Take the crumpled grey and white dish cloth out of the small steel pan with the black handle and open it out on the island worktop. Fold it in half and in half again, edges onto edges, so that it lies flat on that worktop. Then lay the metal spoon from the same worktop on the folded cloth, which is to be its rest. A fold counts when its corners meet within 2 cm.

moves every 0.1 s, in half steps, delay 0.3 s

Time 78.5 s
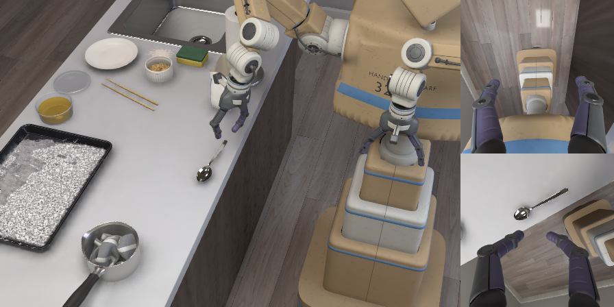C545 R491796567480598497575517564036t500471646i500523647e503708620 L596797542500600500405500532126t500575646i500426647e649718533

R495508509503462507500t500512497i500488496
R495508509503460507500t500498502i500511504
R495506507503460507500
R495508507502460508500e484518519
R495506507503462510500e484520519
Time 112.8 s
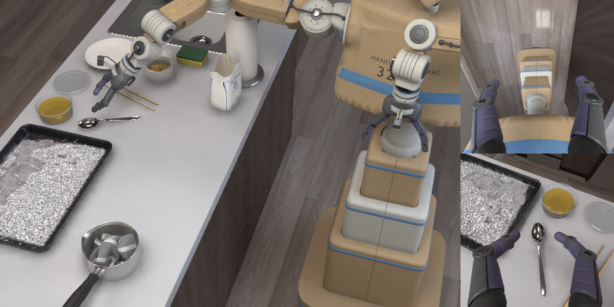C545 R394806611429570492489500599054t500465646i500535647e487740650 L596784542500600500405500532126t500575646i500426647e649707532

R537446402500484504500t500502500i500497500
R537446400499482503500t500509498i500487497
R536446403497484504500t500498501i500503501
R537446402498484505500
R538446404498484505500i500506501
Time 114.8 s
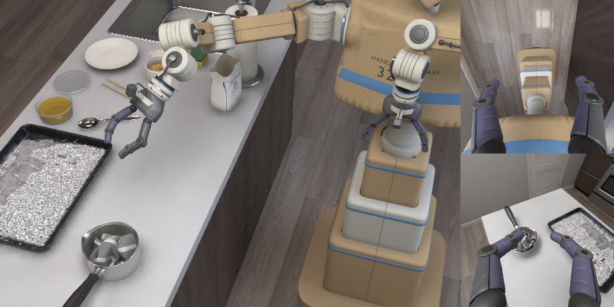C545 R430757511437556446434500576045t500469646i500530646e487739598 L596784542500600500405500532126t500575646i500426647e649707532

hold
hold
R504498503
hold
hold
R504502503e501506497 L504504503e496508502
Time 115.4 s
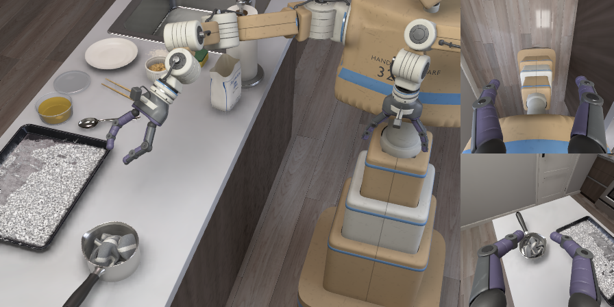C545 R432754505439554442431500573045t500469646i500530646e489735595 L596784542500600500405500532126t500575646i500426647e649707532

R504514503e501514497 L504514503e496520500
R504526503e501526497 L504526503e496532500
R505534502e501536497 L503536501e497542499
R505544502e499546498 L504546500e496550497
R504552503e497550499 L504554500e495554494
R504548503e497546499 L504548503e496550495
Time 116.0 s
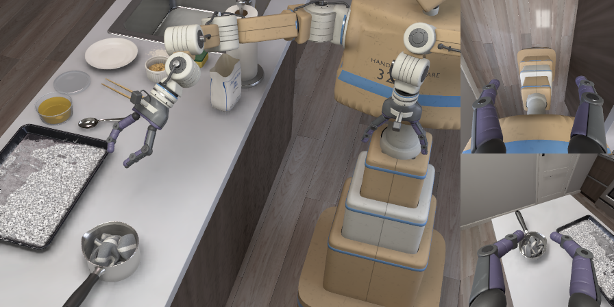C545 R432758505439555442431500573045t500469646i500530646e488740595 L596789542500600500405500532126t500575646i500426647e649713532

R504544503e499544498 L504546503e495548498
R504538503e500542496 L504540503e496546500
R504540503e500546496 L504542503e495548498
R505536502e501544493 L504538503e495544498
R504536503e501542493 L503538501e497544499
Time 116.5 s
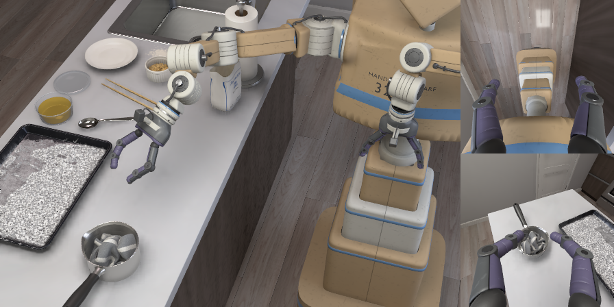C545 R432770505439554442431500573045t500469646i500530646e488750596 L596800542500600500405500532126t500575646i500426647e649723531

R504542503e500544496 L503542501e496546497
R504542503e500544496 L503542501e496548497
R504538500e499544494 L504540503e496546497
R505536502e499542494 L504540503e496544497
R505538502e500542496 L503540501e496544497
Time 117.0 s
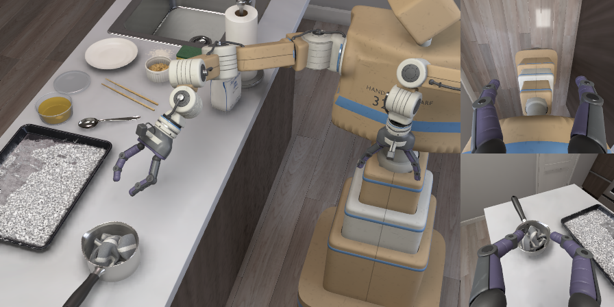C545 R432783505439555442431500573045t500469646i500530646e487763596 L596813542500600500405500532126t500575646i500426647e648737529

R504538503e500544496 L503540501e496546497
R504542503e499548494 L504542503e496550495
R504542503e498548496 L504544503e496548495
R504540503e498546496 L503544501e496548495
R504532503e499542494 L503536501e496544497
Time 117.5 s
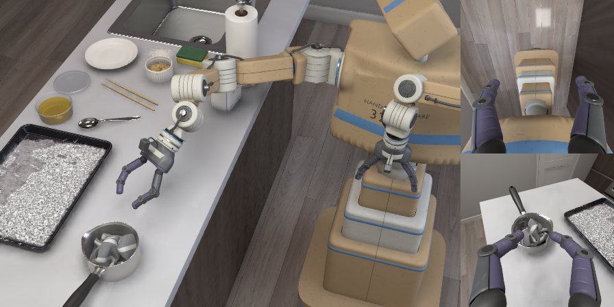C545 R432793505439555442431500573045t500469646i500530646e487774595 L596824542500600500405500532126t500575646i500426647e648749528

R504522503e501536493 L504524503e498536501
R504510503e501522493 L504512503e498522501
hold
R504494503
hold
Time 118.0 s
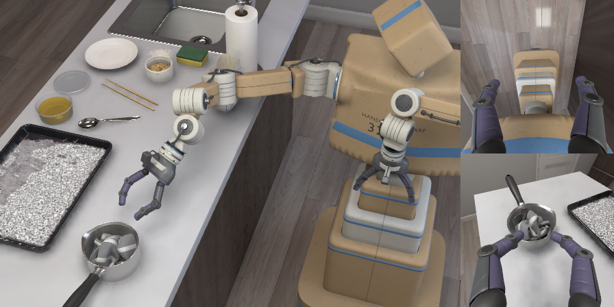C545 R432803505439554442431500573045t500469646i500530646e486784595 L596833542500600500405500532126t500575646i500426647e648758528

hold
hold
R497502493498500501500
R488506484
R475514470497500504500
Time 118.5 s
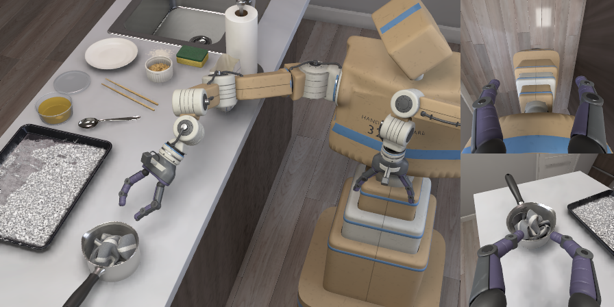C545 R432803505439554442431500573045t500469646i500530646e486784595 L596833542500600500405500532126t500575646i500426647e647758528

R465520459495500504500e519492460
R460526455495500504500e527490449
R462520458495500504500e536494441
R472522469e531504445
R482526482497500504500e525510459
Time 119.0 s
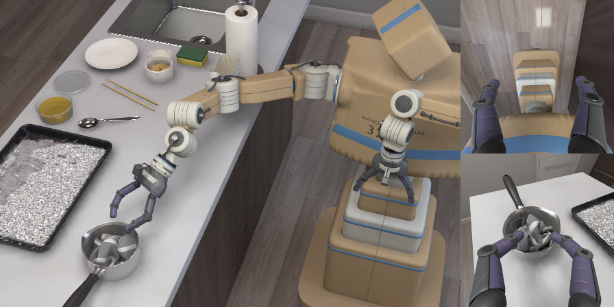C545 R425807497438552441431501573045t500469646i500530646e490783588 L596834542500600500405500532126t500575646i500426647e648759528

R490528489e518516469 L504498503
R495528494e516514473
R499520498
R502512499
hold
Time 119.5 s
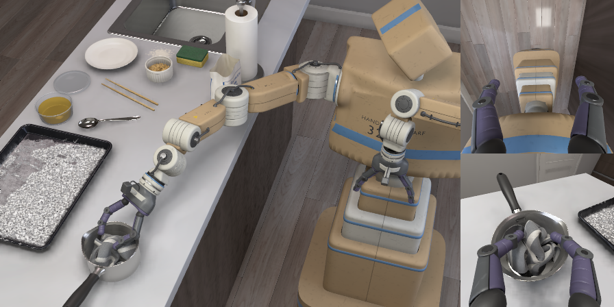C545 R419815491438550440431501572045t500469646i500530646e495784579 L596833542500600500405500532126t500575646i500426647e647758528

hold
hold
R505500506500500500500t500506499i500496500
hold
Rt500505500i500496500
Rt500504500i500496500
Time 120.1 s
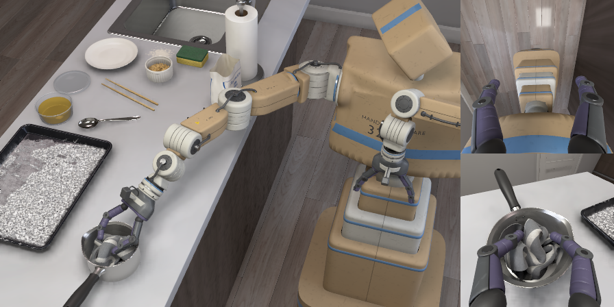C545 R418816490437550440431500572044t500469646i500529646e496785577 L596834542500600500405500532126t500575646i500426647e647758528

Rt500504500i500496500
Rt500505500i500496500
Rt500504500i500496500
Rt500504500i500496500
Rt500504500i500496500
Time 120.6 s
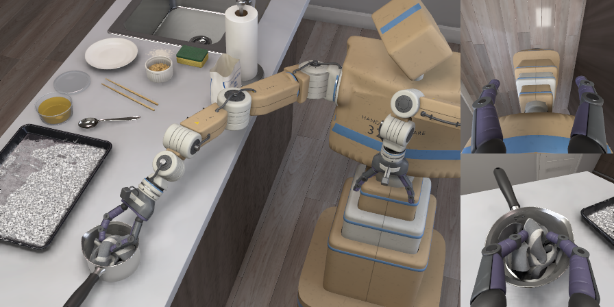C545 R418817490437550440431500572029t500478646i500523646e496785577 L596834542500600500405500532126t500575646i500426647e647758528

Rt500504500i500496500
Rt500504500i500496500
Rt500504500i500496500
Rt500504500i500496500
Rt500504500i500496500
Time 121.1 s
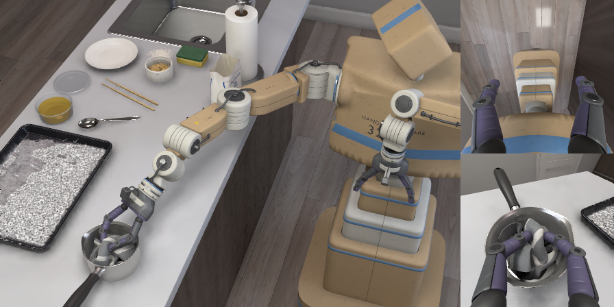C545 R418817490437550440431500572017t500484646i500517646e496785577 L596833542500600500405500532126t500575646i500426647e647758528

Rt500505500i500496500
Rt500505500i500496500
Rt500505500i500495500
Rt500505500i500498500
Rt500505500i500501500
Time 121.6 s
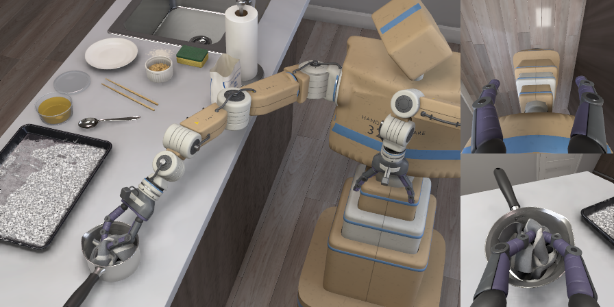C545 R418817490437550440431500572004t500491646i500511646e496785577 L596834542500600500405500532126t500575646i500426647e647758528

Rt500506500
Rt500507497i500489496
Rt500518489i500470485
Rt500528480i500456471
Rt500531477i500454466
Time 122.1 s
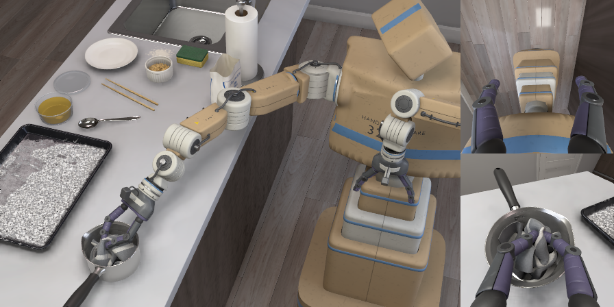C545 R418817490437550440431500572001t500496647i500513647e496785577 L596834542500600500405500532126t500575646i500426647e647758528

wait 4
R508496507
hold
hold
hold
R506490504
R506480504
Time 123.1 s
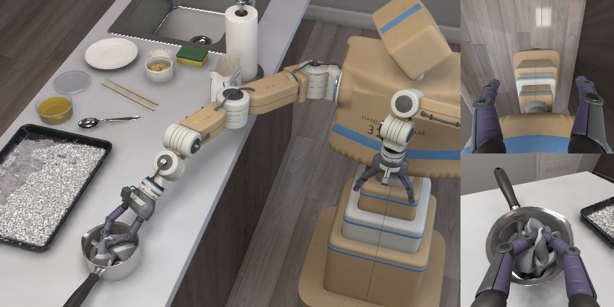C545 R419817491437550440431500572000t500495646i500511647e495785579 L596834542500600500405500532126t500575646i500426647e647758528

R508464507497500504500
R509450509495500507500e491480522
R511438513488500512500e479474543
R515434513485500516500e479472550
R515450513486500513500
R512462507489500510500t500531478
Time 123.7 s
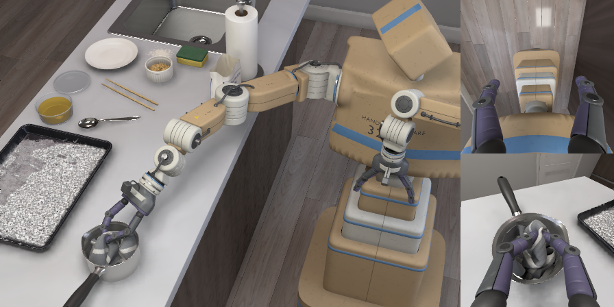C545 R419811491436548439431500572000t500495646i500511647e494782581 L596833542500600500405500532126t500575646i500426647e647758528

R507478505495500507500
hold
R504494503
hold
hold
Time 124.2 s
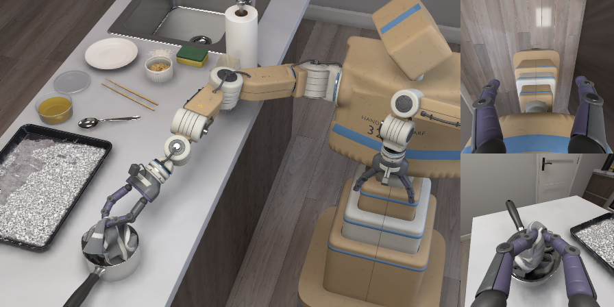C545 R421799493432534435431500573000t500495646i500511647e489778591 L596833542500600500405500532126t500575646i500426647e648759528

hold
R503496501
hold
R503496501
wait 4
R504490503 L503492501
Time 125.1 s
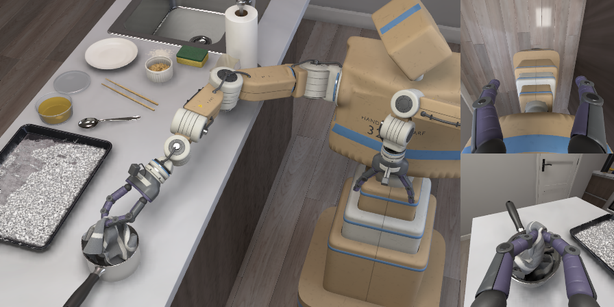C545 R421799493432534435431500572000t500495646i500511647e489778591 L596834542500600500405500532126t500575646i500426647e648759528

R504480503498500501500e502490495 L503484501e499486503
R504468503e504478494 L504472503e499474503
R504458505e505466493 L504462503e497462504
R504450503e506460490 L504452503e499456507
R504442503e508456489 L503444501e500452509
R504440503e510454489 L503440501e500450509
R505446502e508456489 L504448503e499454507
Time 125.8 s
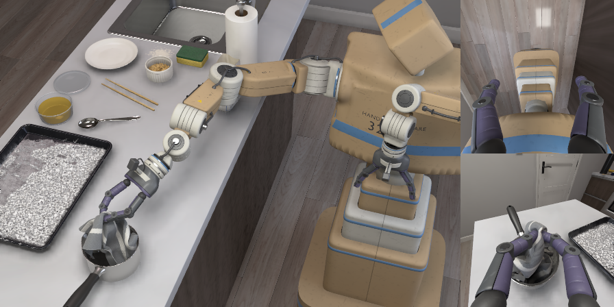C545 R421793493432534435431500572000t500495646i500511647e490771591 L596827542500600500405500532126t500575646i500426647e648751529

R505450502e508456489 L504454503e498456505
R504454503e506458490 L503456501e498458505
R504454503e506460490 L503454501e498458505
R504450503e506458490 L503452501e498456505
R504454503e506460490 L504456503e497458504
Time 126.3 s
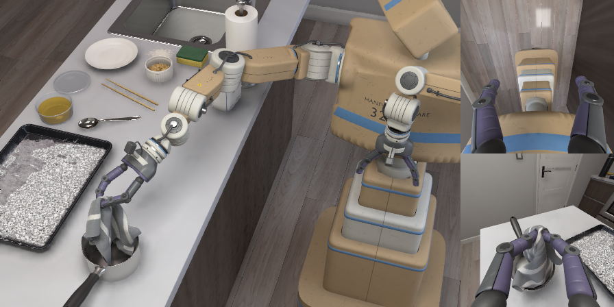C545 R421780493432534435431500572000t500495646i500511647e491761590 L596815542500600500405500532126t500575646i500426647e648741530

R505452502e506458490 L504454503e497458504
R505452502e506458490 L504454503e497458504
R505452502e506458490 L503454501e497456504
R504450503e506456490 L503450501e497454504
R504450505e506456490 L504450503e497454504
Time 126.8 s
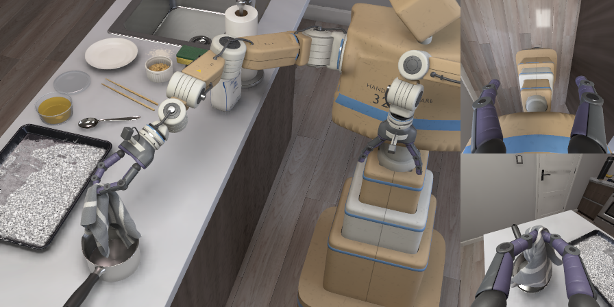C545 R421768493432534435431500572000t500495646i500511647e492748589 L596803542500600500405500532126t500575646i500426647e648727531

R504450505e506456490 L504452503e497456504
R506454504e506460490 L505456502e497458504
R505454502e506460490 L504456500e497458504
R504454503e506460488 L503456501e497458504
R504456503e506462490 L504460503e496462502
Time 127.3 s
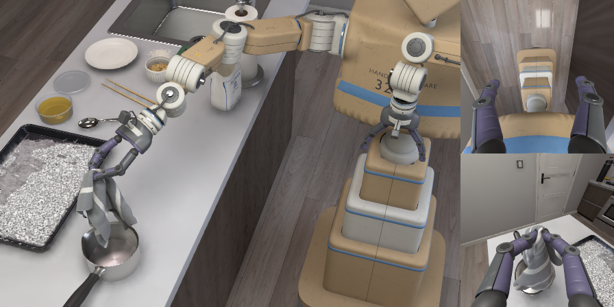C545 R421756493432534435431500572000t500495646i500511647e493736589 L596791542500600500405500532126t500575646i500426647e649715532

R506466504e503468492 L504468503e495468498
R506476504e503478492 L504478503e496478497
L504488503e496488500
hold
L504496500
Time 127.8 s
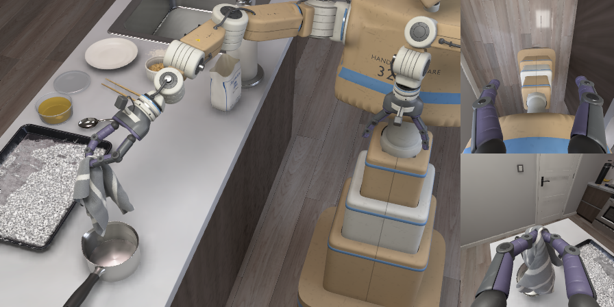C545 R421748492432534435431500572000t500495646i500511647e493727589 L596782542500600500405500532126t500575646i500426647e649707531

hold
hold
hold
hold
hold
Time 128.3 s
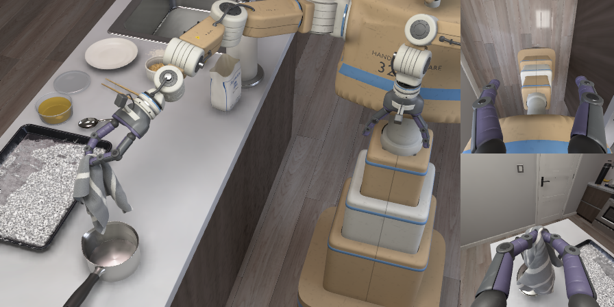C545 R421747492432534435431500572000t500495646i500511647e493726589 L596781542500600500405500532126t500575646i500426647e649706531

R504496503
hold
hold
hold
hold
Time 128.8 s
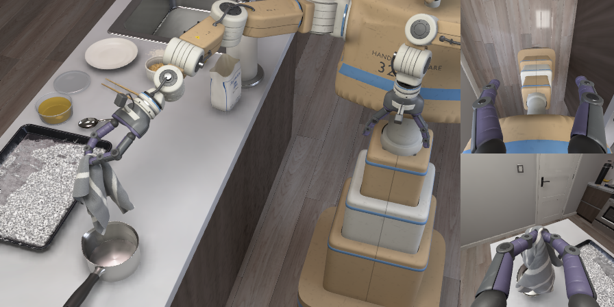C545 R420747492432534435431500572000t500495646i500511647e493726589 L596781542500600500405500532126t500575646i500426647e649706531

L504498503
hold
hold
hold
hold
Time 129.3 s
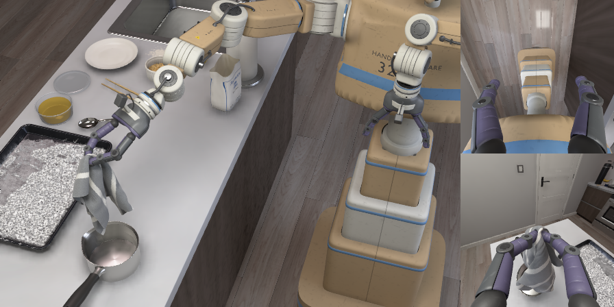C545 R421747492432534435431500572000t500495646i500511647e493726589 L596781542500600500405500532126t500575646i500426647e649706531

hold
hold
hold
hold
hold
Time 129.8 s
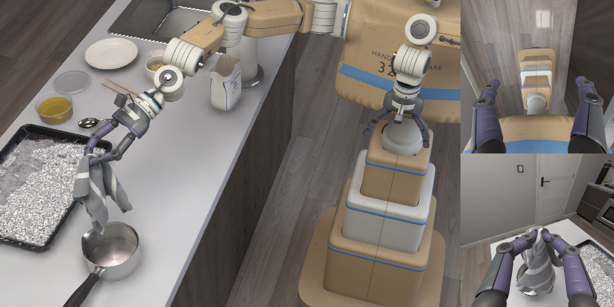C545 R421747492432534435431500572000t500495646i500511647e493726589 L596781542500600500405500532126t500575646i500426647e649706531

hold
R516488506500498500500 L502498499504496503500t500493500i500507500
R529476506500496500500 L503498496508494507500t500488500i500512500e515502486
R546460509500494500500 L500500491513488514500t500489500i500511500e534504473
R563448507500492500500 L499500489518484520500t500491500i500511500e546510462
R575446508502490499500 L498502486522480523500t500493500i500511500e553526453
R580450506502488499500 L498502483523480525500t500495500i500511500
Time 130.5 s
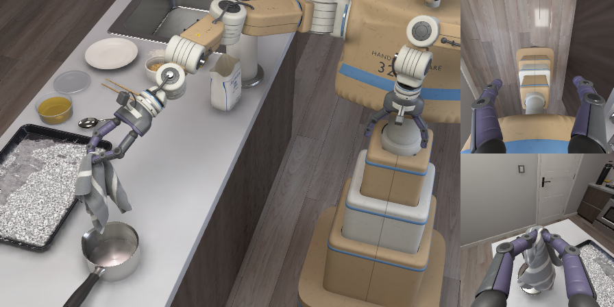C545 R424744493433534434430500571000t500495646i500511647e492724593 L596781541497600503404496529113t500565646i500435647e652706528

R581464503500488500500 L497506484525480524500t500495500i500511500
R583472502500486500500 L495506485525480524500t500494500i500511500
R585476501500486500500 L495508485525478524500t500493500i500511500
R582478500500486500500 L497508484523478525500t500492500i500511500
R584478500500484500500 L498508486523478525500t500492500i500512500
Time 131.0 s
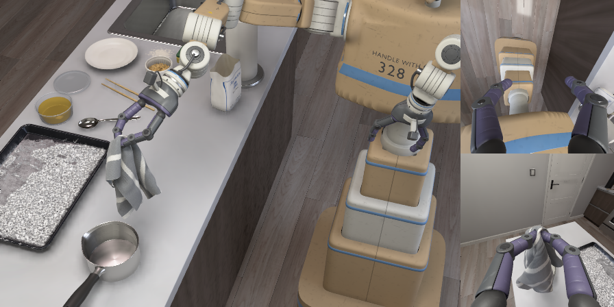C545 R441734494439534429424500565000t500495646i500511647e491719599 L594782538478596519404476511089t500556646i500450647e664713518

R584480500502484499500 L498508486525480524500t500492500i500512500
R584478500501486497500 L497508484525480524500t500492500i500506500
R584480500499486498500 L497508484523480525500t500492500i500506500
R584480500500486500500 L496508487523478525500t500489500
R582480500500486500500 L496508487525478524500t500495500i500502500
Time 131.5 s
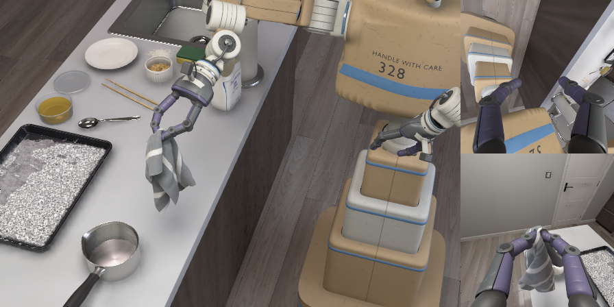C545 R462729493448534421416499555000t500495646i500511647e491716602 L591784534454583532411456486061t500544646i500467647e679728509

R584478500502486499500i500455467 L496510487525480524500t500491498i500515496
R584478500502486499500 L498510486525480524500t500495500i500501500
R586478499500484500500 L496510487525478524500t500490498i500511497
R584480500500484500500 L495508485525478524500t500499500i500494501
R584480500500484500500 L494508487523478525500
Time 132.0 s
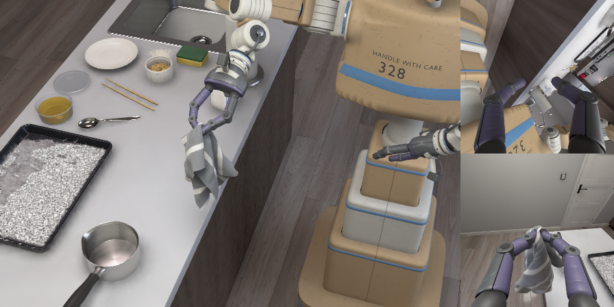C545 R483725493458534416410500544000t500495646i500511646e493713601 L589786529433564537426445460041t500532646i500475646e692744507

R580482501500486500500 L496506487523480525500t500503501
R581484503500486500500 L496504487523480525500
R579488507500484500500e518480491 L494502487523478525500
R577490508500482500500 L495500489523478525500
R575490508500482500500 L493498490525478524500
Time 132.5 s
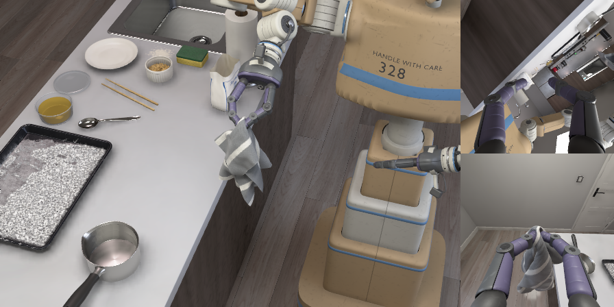C545 R506720492471534411405500531000t500495646i500511646e497707597 L587789525414538533450444434037t500528646i500474646e704764512

R575490508502484499500 L492498488526478525500
R575492508502484499500 L492498488525478524500
R577492508500482500500 L494498487523478525500
R575492508500482500500 L492496488523480525500
R577492508500482500500 L490498489526478525500
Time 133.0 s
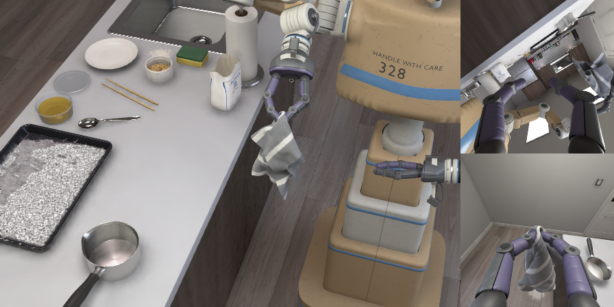C545 R523718493482534408402500519000t500495646i500511646e500704596 L584788521404515523473451417038t500528646i500473646e708776518

R575492508500484500500 L490496489525478524500
R577490508500484500500 L491498491525478524500e486548536
R575490508500482500500 L493498490523478525500
R575492508500482500500 L492498488523478525500
R575492508500482500500 L490496489523478525500
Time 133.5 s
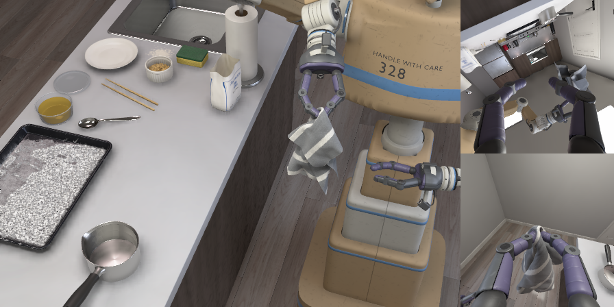C545 R543717494496534406400500504000t500495646i500511646e505701593 L582788517400491505498467405038t500528646i500473646e707790527

R572490507500484500500 L489496492522480523500
R566492508499486498500e523488487 L491496491521482521500
R552494506499488498500 L493496495517484516500
R534494506500492500500 L496498497511488510500
R517496503
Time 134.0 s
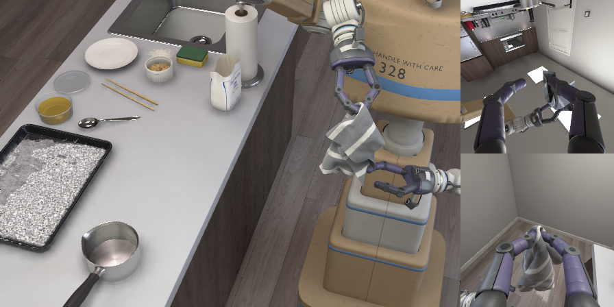C545 R564715496511535407401500488000t500495646i500511646e512697588 L579787513406471481522492403038t500528646i500473646e700803539

hold
L501496502501500502500
hold
hold
hold
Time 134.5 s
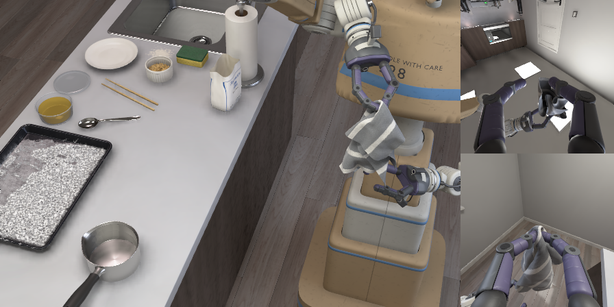C545 R570715496516535407401500483000t500495646i500511646e513696587 L579787512410467473529500404038t500528646i500473646e697806543

hold
L502496504
R500498504
L502496504
L502496504
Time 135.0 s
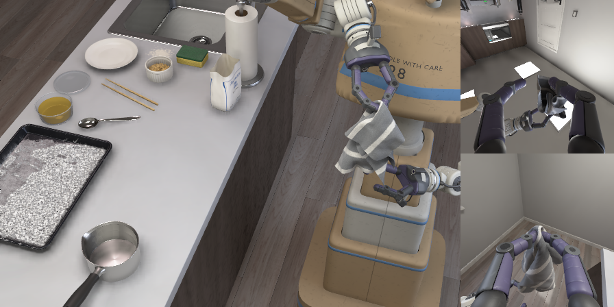C545 R570715496516535407401500483000t500495646i500511646e513696587 L579787512410466473529501404038t500528646i500473646e697806543

hold
hold
hold
hold
hold
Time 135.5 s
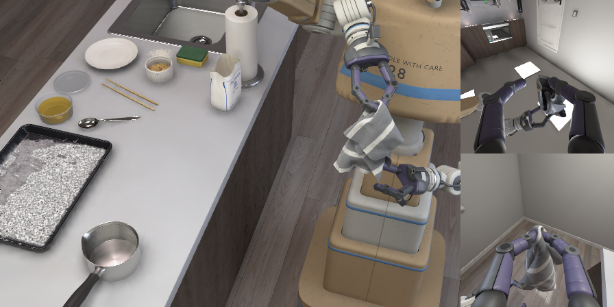C545 R570715497516535407401500483000t500495646i500511646e513696587 L579786512410466473529501404038t500528646i500473646e697806543

hold
hold
hold
hold
hold
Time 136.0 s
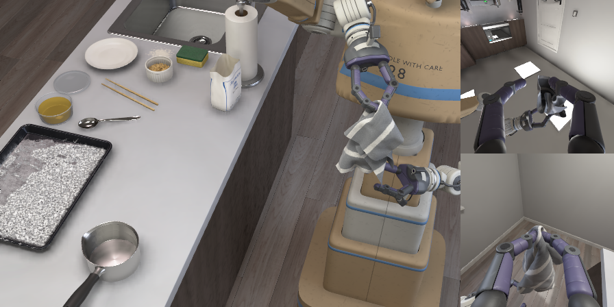C545 R570715497516535407401500483000t500495646i500511646e513696587 L579786512410466473529501404038t500528646i500473646e697806543

hold
hold
hold
hold
hold
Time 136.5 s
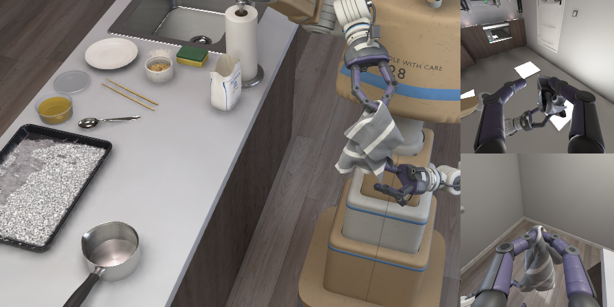C545 R570715497516535407401500483000t500495646i500511646e513696587 L579786512410466473529501404038t500528646i500473646e697806543

hold
hold
hold
hold
hold
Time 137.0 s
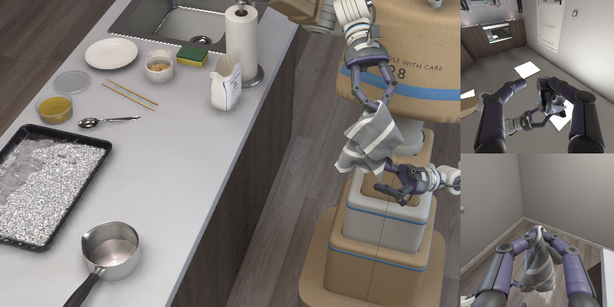C545 R570715497516535407401500483000t500495646i500511646e513696587 L579786512410466473529501404038t500528646i500473646e697806543

hold
hold
hold
hold
hold
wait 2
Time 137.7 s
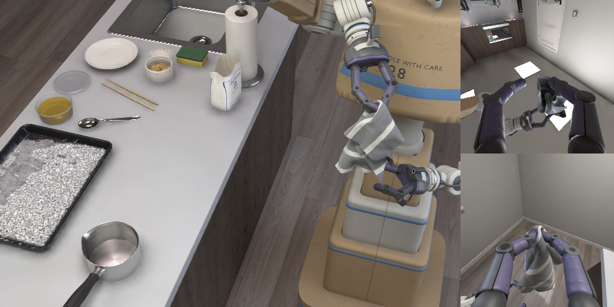C545 R570715497516535407401500483000t500495646i500511646e513696587 L579786512410466473529501404038t500528646i500473646e697806543

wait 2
L494492501498498501500
L486484498499494503500
L475472494498488505500
L466464490496484506500
L462460490496482506500
L462460490498484505500
L469464491500490504500
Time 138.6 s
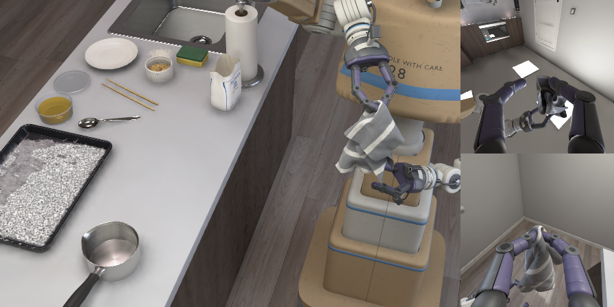C545 R570715496516535407401500483000t500495646i500511646e513696587 L575783511413463468534500406038t500528646i500473646e690807544

L476466492499494503500
L483470493
L486474494
L489480496
L495486498
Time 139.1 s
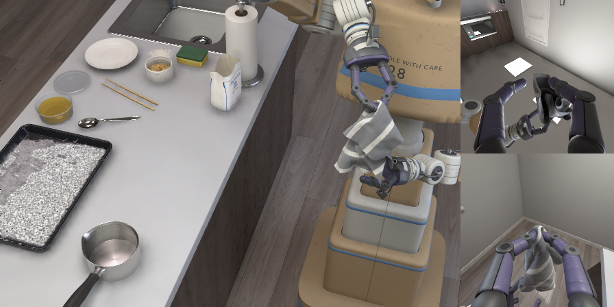C545 R570715497516535407401500483000t500495646i500511646e513696587 L566774508418460460543500410038t500528646i500473646e679807545

L498492501
hold
hold
hold
hold
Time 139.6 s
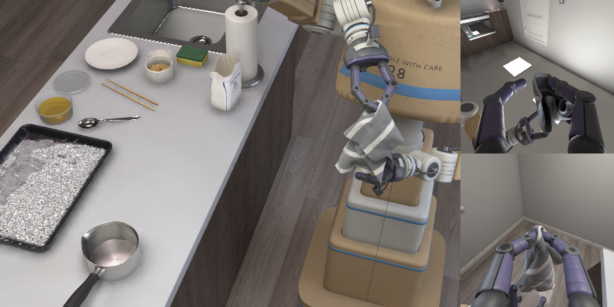C545 R570715497516535407401500483000t500495646i500511646e513696587 L564771507418460460543500410038t500528646i500473646e677806544

hold
L504498500
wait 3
Lt500495500i500504500
hold
Lt500495500i500504500
Lt500495500i500504500
Lt500495500i500504500
